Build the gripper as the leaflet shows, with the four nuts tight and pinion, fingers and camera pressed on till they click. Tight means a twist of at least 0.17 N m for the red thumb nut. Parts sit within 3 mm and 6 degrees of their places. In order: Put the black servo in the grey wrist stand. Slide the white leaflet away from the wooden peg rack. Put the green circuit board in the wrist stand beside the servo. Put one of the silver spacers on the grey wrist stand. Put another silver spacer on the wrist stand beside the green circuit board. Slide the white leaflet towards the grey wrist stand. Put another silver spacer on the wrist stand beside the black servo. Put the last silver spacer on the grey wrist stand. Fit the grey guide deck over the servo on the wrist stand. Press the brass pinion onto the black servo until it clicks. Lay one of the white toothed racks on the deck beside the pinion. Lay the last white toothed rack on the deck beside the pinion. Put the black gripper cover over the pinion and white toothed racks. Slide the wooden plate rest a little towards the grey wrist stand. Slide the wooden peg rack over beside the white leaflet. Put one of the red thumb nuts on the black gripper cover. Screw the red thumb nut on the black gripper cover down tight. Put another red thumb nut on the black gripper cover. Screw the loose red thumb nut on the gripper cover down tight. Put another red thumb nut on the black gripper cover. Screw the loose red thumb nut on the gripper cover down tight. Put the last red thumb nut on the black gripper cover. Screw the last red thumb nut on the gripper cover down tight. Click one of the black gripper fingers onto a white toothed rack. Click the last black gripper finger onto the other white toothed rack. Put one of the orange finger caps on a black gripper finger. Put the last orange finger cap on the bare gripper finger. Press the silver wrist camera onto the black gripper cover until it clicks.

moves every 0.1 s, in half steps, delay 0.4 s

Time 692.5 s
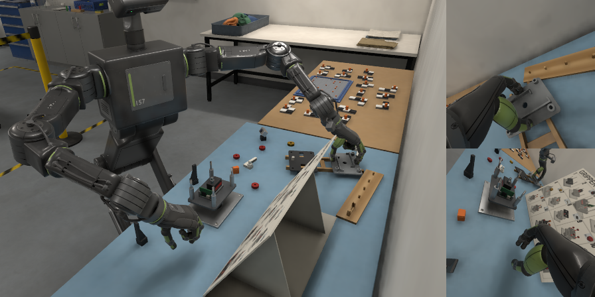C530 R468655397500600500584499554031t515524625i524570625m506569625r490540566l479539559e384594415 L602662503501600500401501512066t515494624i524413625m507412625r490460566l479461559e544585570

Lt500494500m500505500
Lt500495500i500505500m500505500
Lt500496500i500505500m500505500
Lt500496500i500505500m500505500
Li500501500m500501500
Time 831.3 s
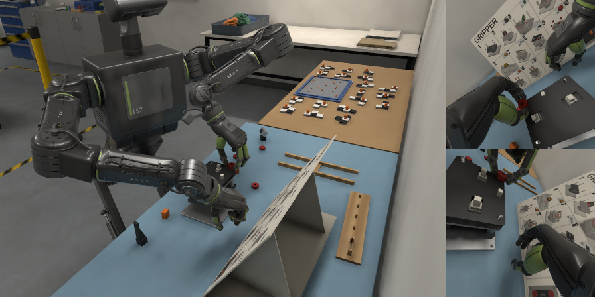C530 R497655413500600500585500553031t515524625i524570625m506569625r490540566l479539559e405592399 L500637457500600500421500562018t516470624i524437625m506437625r490460562l479460556e537560515

L501500503500580500500r500499497l500499498e507500559
L501500503499572502500
L501500503499566502500
L502500501499560502500t499489496r499499499l500499499e503506511
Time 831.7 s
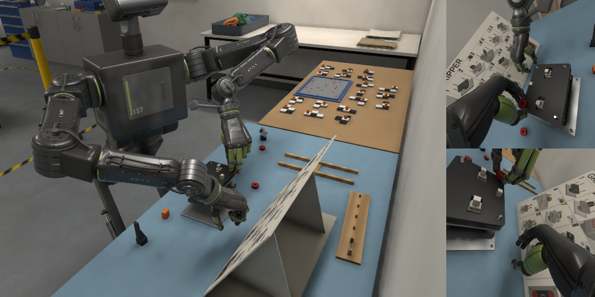C530 R497655413500600500585500553031t515524625i524570625m506569625r490540566l479539559e405592399 L500637457501600500485500599017t516469624i524436625m506437625r490460559l479460553e543563536

L500498500500556500500e511534506
L500498500500556500500e518566502
L500500500501564503500r500499499e519580493
L500498500501572503500e512578474
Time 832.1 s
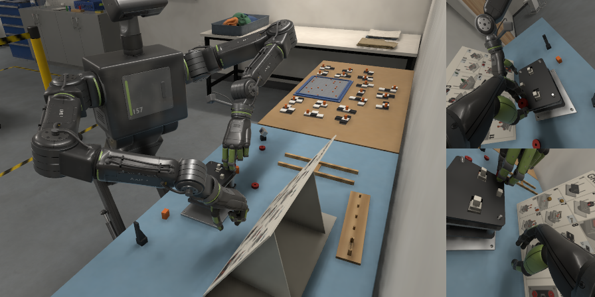C530 R497655413500600500585500553031t515524625i524570625m506569625r490540566l479539559e405592399 L501637457501600499535500594017t516468624i524436625m506437625r490459557l478459552e543562542

L500498500502580501500
L500498500502592501500
L500498500502592501500
L498498499502576501500t498489497r500499500
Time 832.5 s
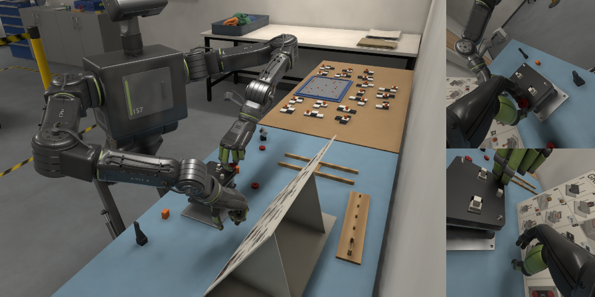C530 R497655413500600500585500553031t515524625i524570625m506569625r490540566l479539559e405592399 L501637457501600499575500567017t516469624i524436625m506437625r490458556l478458551e547577540

L498498499502552501500
L499498502500524500500
L499498502500506500500
hold
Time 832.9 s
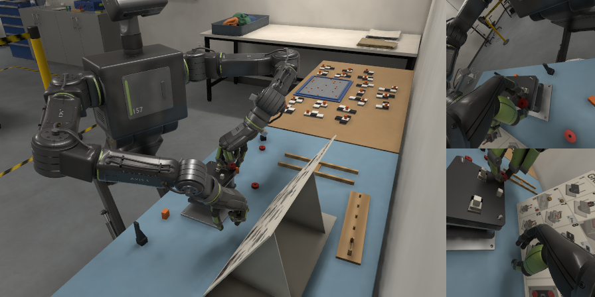C530 R497655413500600500585500553031t515524625i524570625m506569625r490540566l479539559e405592399 L501637457501600499600500509017t516468624i524436625m506437625r490458556l478458551e546583527

hold
Lt500494499i499504499m500504499
Lt500499500i500501500m500501500
L500496500t500502500i500498500m500498500
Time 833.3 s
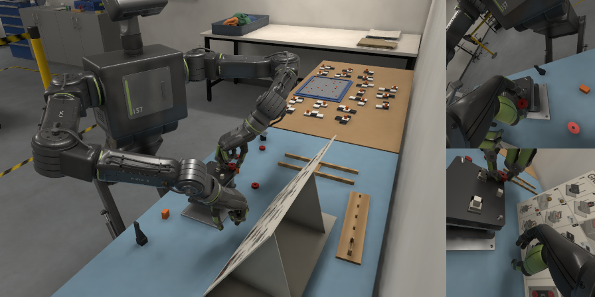C530 R497655413500600500585500553031t515524625i524570625m506569625r490540566l479539559e405592399 L501637457500600499600500498017t514469624i524437625m506437625r490457556l478458551e545584524

Lt500504500i500496500m500496500
Li500496500m500496500
L497498501
Li500498500m500499500
Lt500502500r500500503l500500503
Lt501502500m500499500r500501504l501502505
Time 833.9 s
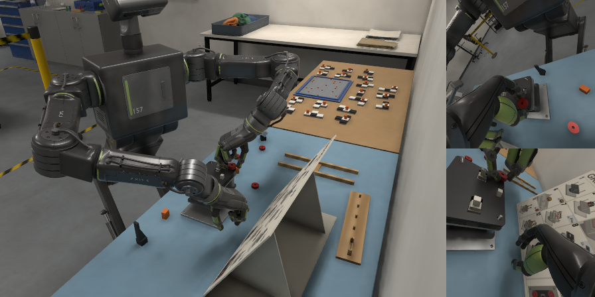C530 R497655413500600500585500553031t515524625i524570625m506569625r490540566l479539559e405592399 L501637457500600499600500498024t514472624i524433626m506433625r490457556l478458551e545584524

Lm501499500r500504505l500501503
Lr500502505l501502505
Lr500500504
L497496501500490500500r500499503
L497492501500466500500r500500502l500500502e506490527
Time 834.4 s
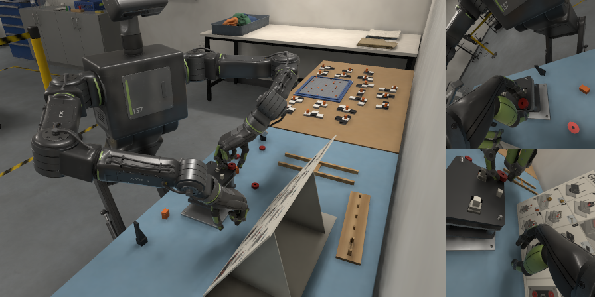C530 R497655413500600500585500553031t515524625i524570625m506569625r490540566l479539559e405592399 L501637457500600499600500498028t515474624i524431626m506432625r490458559l479459554e545584524

L499492502500440500500e510482554
L499494504500416500500r500501501e510480568
L497494503500406500500r500500501
L497494503498414499500e500466552
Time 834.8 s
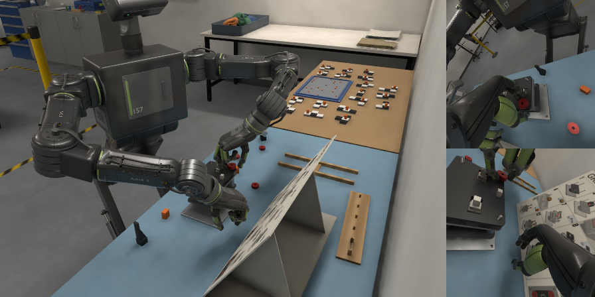C530 R497655413500600500585500553031t515524625i524570625m506569625r490540566l479539559e405591399 L501637457500600499600500505029t515475624i524431626m507431625r490459564l479461558e546583527

L497496503498424499500
L497496501499428502500
L496498501499432502500
L496498501500434500500e499490504
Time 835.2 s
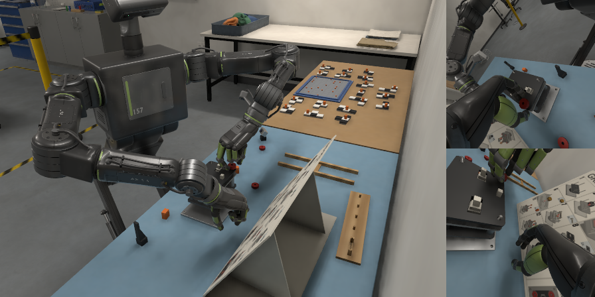C530 R497655413500600500585500553031t515524625i524570625m506569625r490540566l479539559e405592399 L501636457501600500578500562029t515475624i524431626m507431625r490460566l479460559e547577540

L496498501500432500500
L496498501500428500500
L496498499500424500500
L499498497500414500500
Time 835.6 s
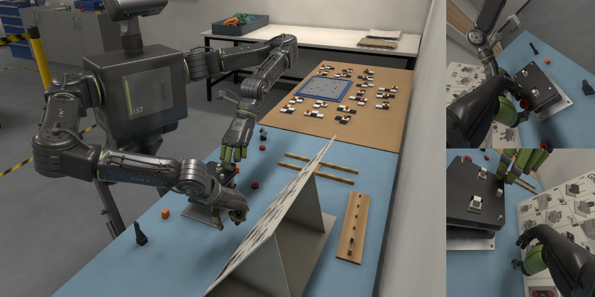C530 R497655413500600500585500553031t515524625i524570625m506569625r490540566l479539559e405592399 L501636457500600499536501593029t515475624i524431626m507431625r490460566l479460559e546572544

L498498499500404500500
L496498499499398497500
L494498498501396498500e463488377
L496500499502394501500e453482384
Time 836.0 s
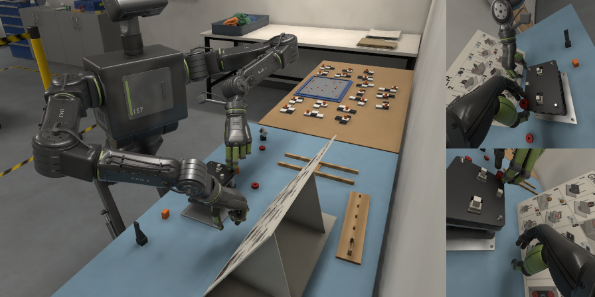C530 R497655413500600500585500553031t515524625i524570625m506569625r490540566l479539559e405592399 L500636457500600500481500598029t515475624i524431626m507431625r490460566l479460559e546572536

L496502501503396499500t500498500i500503500m500503500e440458397
L497504501503410499500t500496500i500506500m500505500e439450420
L499504502501428498500m500505500e452460447
L499502502501456498500t500496500i500506500m500505500
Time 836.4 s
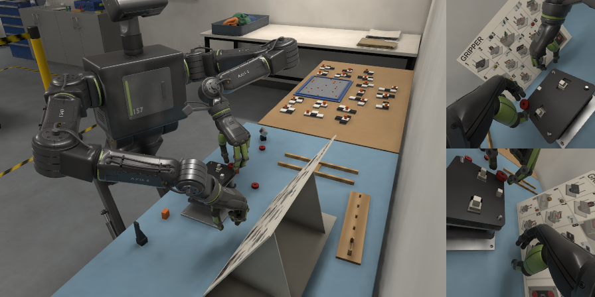C530 R497655413500600500585500553031t515524625i524570625m506569625r490540566l479539559e405592399 L500635457500600499418500558029t515475624i524431626m507431625r490460566l479460559e539570512

L499502502502482501500t500496501i500506500m500501500
Lt500496500i499502499
Lt500497499i499503499m500503499
L497500503500518500500t501492497i499505498m499506498r500500498l500500498
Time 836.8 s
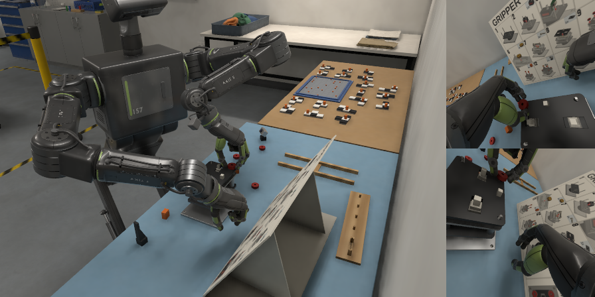C530 R497655413500600500585500553031t515524625i524570625m506569625r490540566l479539559e405592399 L500637457501600499400501500021t515472624i524436626m507435626r490460566l479460559e529562499

L499500504500542500500t501491497r500500497e512490523
L499500504500568500500t501490497i499507498m500506498l501500497
L499498504500590500500t500490497m500506498r500500497
L499498504500600500500t500488497i498508498r500500497l501499498
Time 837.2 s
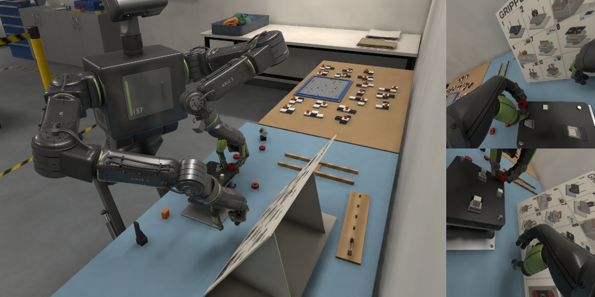C530 R497655413500600500585500553031t515524625i524570625m506569625r490540566l479539559e405592399 L500637457500600500400500498019t515471625i524437626m507436626r490460566l479460559e529562500

L501500504500604500500t500488496m500507497l500500498
L501498504500604500500r500500497l500500498
L501498504500604500500l500500498
L501500504500594500500e521512595
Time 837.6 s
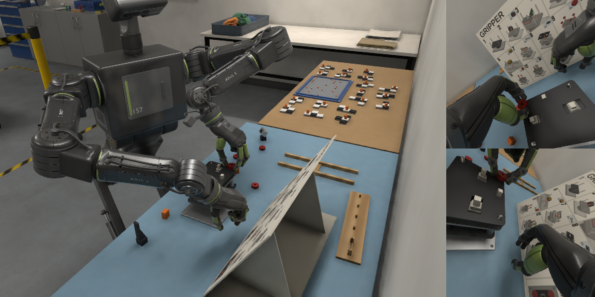C530 R497655413500600500585500553031t515524625i524570625m506569625r490540566l479539559e405592399 L500637457500600500414500551017t516470624i524438626m506437625r490460562l479460556e537561514

L501500504500582500500t499488497m500506498r500499497l500499498
L501500504500574500500
L501500503499566502500
L503500503501560503500r499499499l500499498
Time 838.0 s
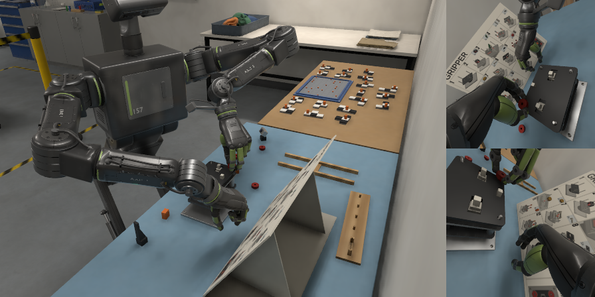C530 R497655413500600500585500553031t515524625i524570625m506569625r490540566l479539559e405592399 L500637457501600500475500597017t516469624i524438626m506437625r490460559l479460554e544565536

L502498501502558501500e506518502
L502500501500558500500e513552498
L502500501499564502500r500498499e516572495
L502498501501572503500e513580479
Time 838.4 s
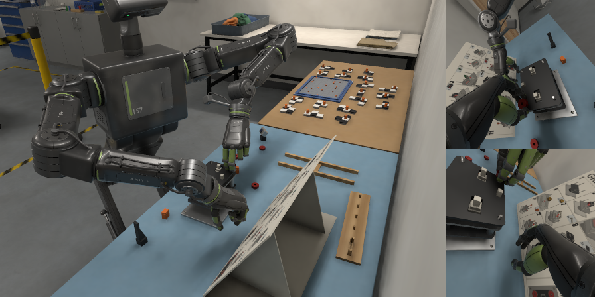C530 R497655413500600500585500553031t515524625i524570625m506569625r490540566l479539559e405592399 L500637457501600499529501596017t515469624i524438626m507436626r491459557l478459552e544564542

L502498501502580501500e506570460
L502500501502592501500
L500500500500592500500
L500498500500576500500
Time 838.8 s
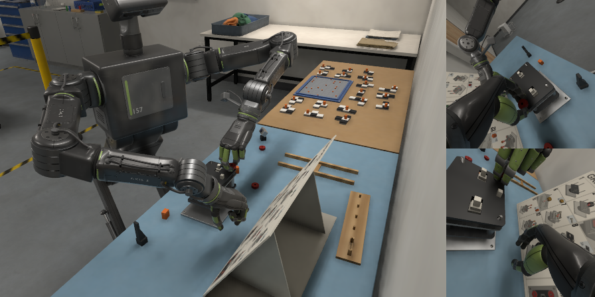C530 R497655413500600500585500553031t515524625i524570625m506569625r490540566l479539559e405592399 L501637457501600499569500572017t515469624i524438626m507437626r490457556l478458551e547577540

L500498500502552501500
L500498500502524501500
hold
hold
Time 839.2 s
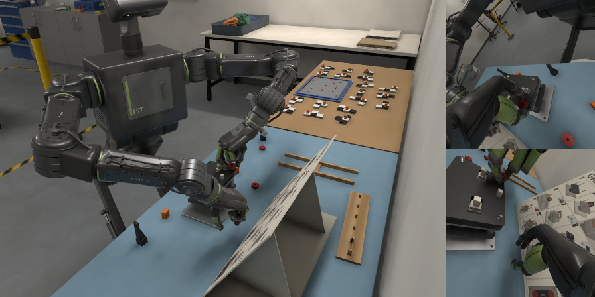C530 R497655413500600500585500553031t515524625i524570625m506569625r490540566l479539559e405592399 L501637457500600498599500516017t515469624i524438626m507437626r490457556l478458550e546585527

L500498500501500498500t499491498i499507498m499506498
Lt500497499i500503499m500502499
Lt500501500i500499500m500499500
Lt500503500i500497500m501497500
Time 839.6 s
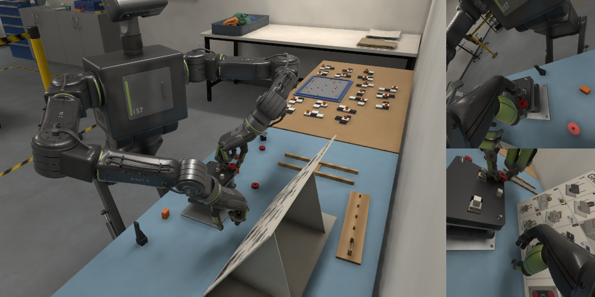C530 R497655413500600500585500553031t515524625i524570625m506569625r490540566l479539559e405592399 L501637457500600499600500499017t515469624i524438626m507437626r490457556l478458550e545585524

Lt500505500i499495500m500495500
Lt500506500i499493499m500495499r500501502l500501501
Lt500503500r500502506l500502505
Li500498500m500499500r500502504l500502504
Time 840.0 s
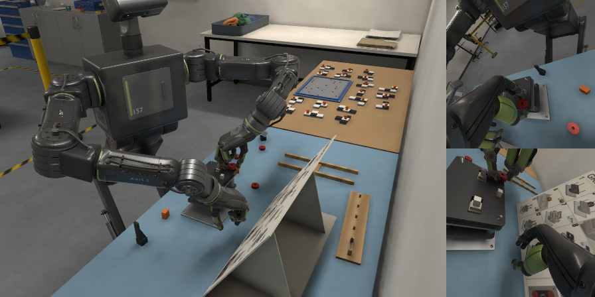C530 R497655413500600500585500553031t515524625i524570625m506569625r490540566l479539559e405592399 L501637457500600499600500499019t515470624i525436626m506435626r490457556l478458550e545585524

Li500501500r500502507l501501506
L497496501
L497496501500498500500m500501500r500501505l501500504
L497494501500478500500r500500502e503488516
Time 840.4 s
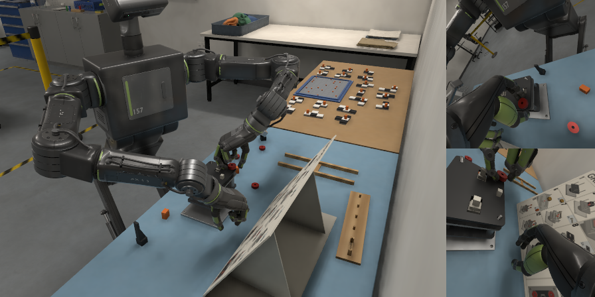C530 R497655413500600500585500553031t515524625i524570625m506569625r490540566l479539559e405592399 L501637457500600499600500499030t515475624i524429625m507430625r490458559l478460553e545585524

L499492502500454500500
L499492504500428500500r500500501
L497494503500408500500
L497494503497408501500e504468566
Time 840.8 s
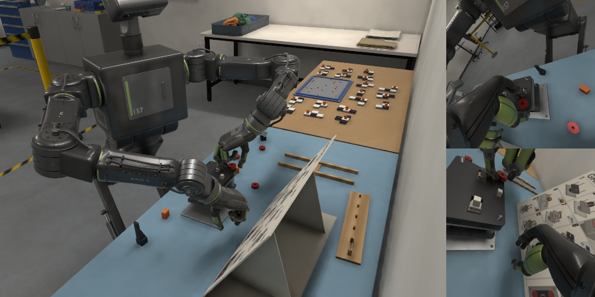C530 R497655413500600500585500553031t515524625i524570625m506569625r490540566l479539559e405592399 L501637457500600499600500502029t515475624i524431625m507431625r490460565l479461558e545584526

L497496503497418501500
L497496501500424500500
L496498501500428500500
L496498501500430500500e494468505
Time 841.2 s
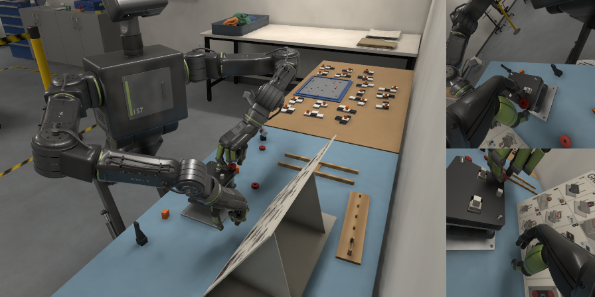C530 R497655413500600500585500553031t515524625i524570625m506569625r490540566l479539559e405592399 L501636457501600500583500556029t515475624i524431625m507431625r490460566l479461559e547580539

L497498501500432500500
L496498501500430500500
L496498501500426500500
L496498499498420499500e495490444
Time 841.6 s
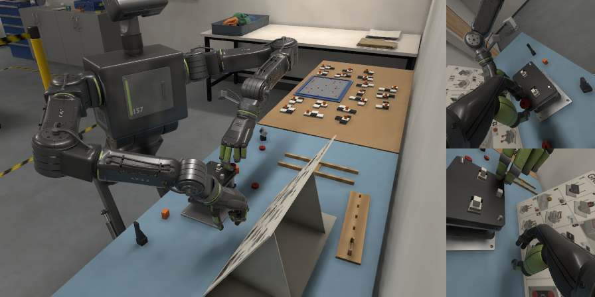C530 R497655413500600500585500553031t515524625i524570625m506569625r490540566l479539559e405592399 L501636457501600499540500592029t515475624i524431625m507431625r490460566l479460559e546573544

L497496497498408499500
L496496499500400500500e475484392
L496498499500396500500
L496500499501394498500e459490382
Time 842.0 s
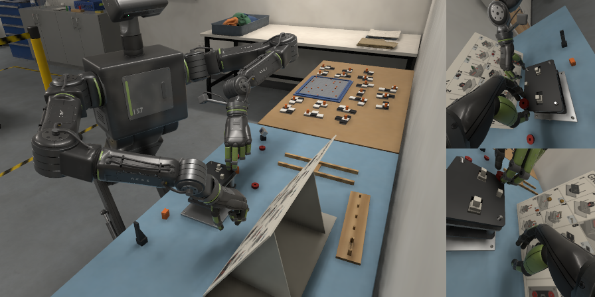C530 R497655413500600500585500553031t515524625i524570625m506569625r490540566l479539559e405592399 L500636458500600500487500599029t515475624i524431625m507431625r490460566l479460559e546571537

L496502501503396499500e448484391
L497504501503404499500t500496500i500505500m500505500e444464413
L497504501503420499500e446456437
L497502501500444500500t500496500i500505500m500505500e462470461
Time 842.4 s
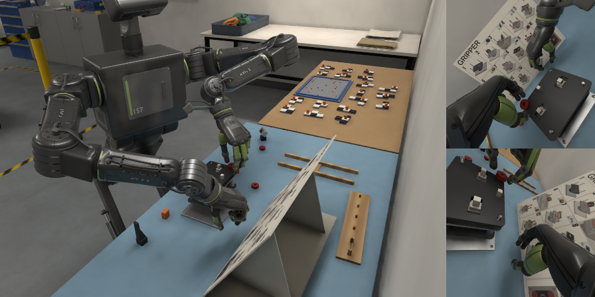C530 R497655413500600500585500553031t515524625i524570625m506569625r490540566l479539559e405592399 L500636457500600499423501563029t515475624i524431625m507431625r490460566l479460559e539569514

L499502502500472500500t500496500i500505500m500506500
Lt500496500i500505500m500501500
Lt499500500i500501500m500502499
L497500503502510501500t500494498i499502499m499503498r500500499
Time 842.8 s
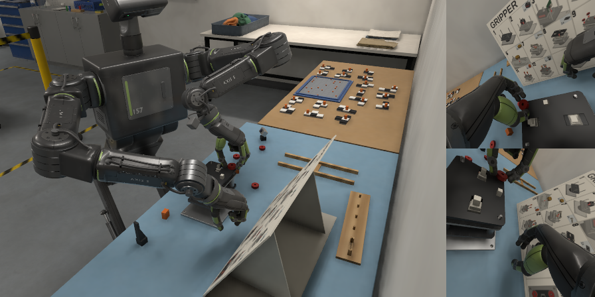C530 R497655413500600500585500553031t515524625i524570625m506569625r490540566l479539559e405592399 L500637457501600499400501503022t515472624i524435625m507435626r490460566l479460559e529561500

L497500503500532500500t501489496i499504498m499506497r500500497l500500497
L499500504500558500500t501490497i499505498
L501500504500582500500t500492498m500505498r500500497
L501498504500596500500i499506498r500500497l501499498
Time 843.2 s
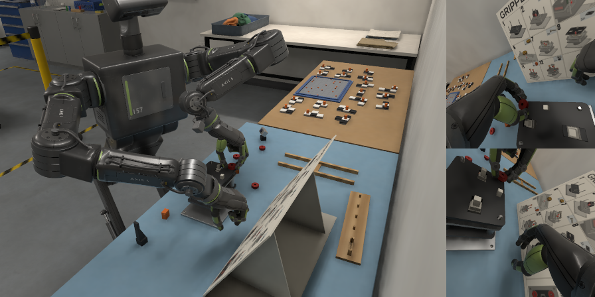C530 R497655413500600500585500553031t515524625i524570625m506569625r490540566l479539559e405592399 L500637457501600500400501496020t515471625i524437626m507436626r490460566l479460559e529561499

L501498504500602500500t499490497r500500497l501499498
L501498503500604500500t499488497i499507498m500506498r500500497l501499498
L501498504500604500500r500500497l500500498e535518614
L501498504500600500500l500500498
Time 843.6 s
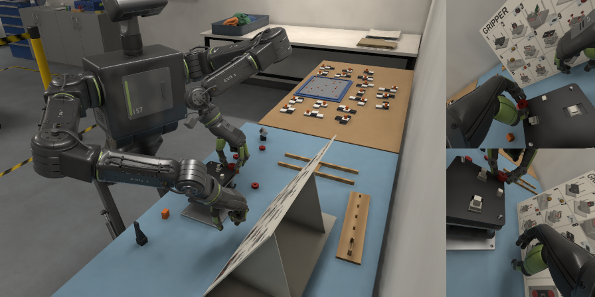C530 R497655413500600500585500553031t515524625i524570625m506569625r490540566l479539559e405592399 L500637457501600500410501544017t516470624i524437625m506437625r490460563l479460556e536561511

L501500503500586500500r500499497l500500498
L501500503499576502500i499508498l500499498e503500549
L501500503499570502500
L501500503499562502500
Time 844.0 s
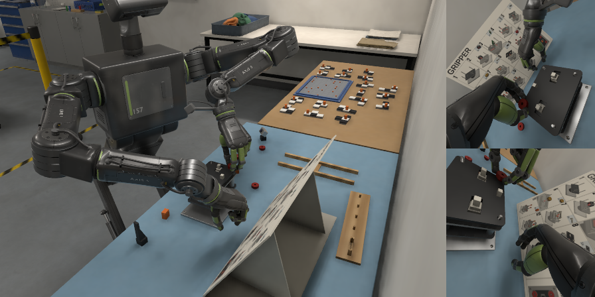C530 R497655413500600500585500553031t515524625i524570625m506569625r490540566l479539559e405592399 L500637457501600500468500595017t516469624i524437625m506437625r490460559l479459554e544564534

L502498501500558500500r499499499e504512508
L502498501500558500500e510542501
L502500501502562501500e516568495
L500498500501570503500e516580484
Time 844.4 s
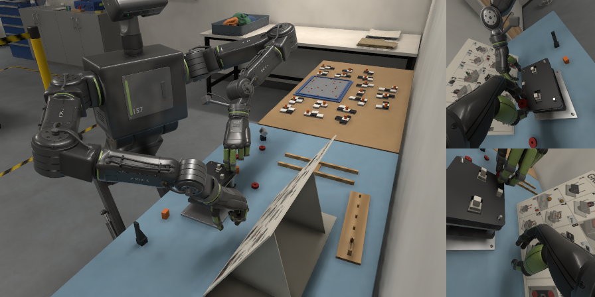C530 R497655413500600500585500553031t515524625i524570625m506569625r490540566l479539559e405592399 L500637457501600499524501597017t516469624i524437625m506437625r490459557l479459551e544563542

L500498500501576503500r500498499e510574469
L500500500500586500500
L500498500500594500500
L500498500502584501500
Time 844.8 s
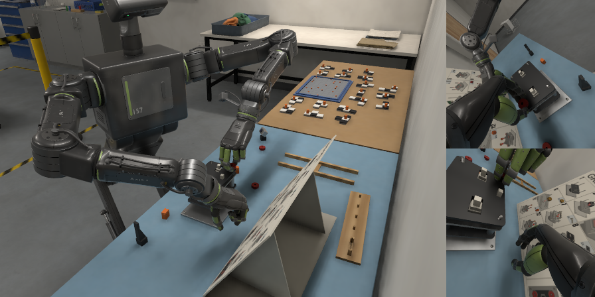C530 R497655413500600500585500553031t515524625i524570625m506569625r490540566l479539559e405592399 L501637457501600499565500576017t516469624i524437625m506437625r490459556l478458551e547576541

L500498500502564501500
L500498500502536501500
hold
hold
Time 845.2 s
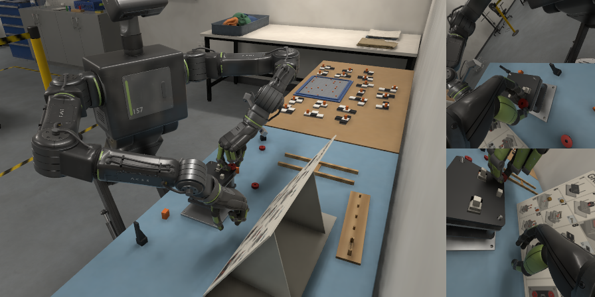C530 R497655413500600500585500553031t515524625i524570625m506569625r490540566l479539559e405592399 L501637457501600498598500521017t516469624i524437625m506437625r490457556l478458551e546584528

Lt499492497i499506498m500505498
Lt500497499i500502499m500502499
Lt500501500i500499500m500499500
Lt500503500i500497500m500497500
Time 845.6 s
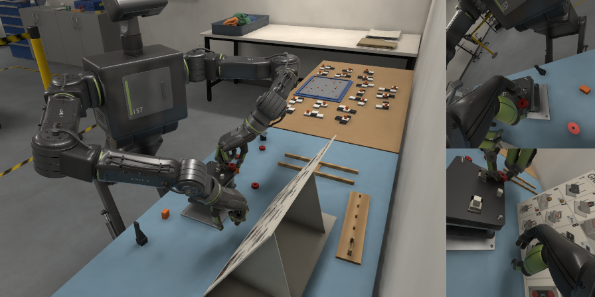C530 R497655413500600500585500553031t515524625i524570625m506569625r490540566l479539559e405592399 L501637457500600499600500499017t516469624i524437625m506437625r490457556l478458551e545585524

Lt500505500i500496500m500496500
Lt500504500
Lt500502500
Lt500501500i500498500m500499500r500501502l500501503
Li499499500r500502506
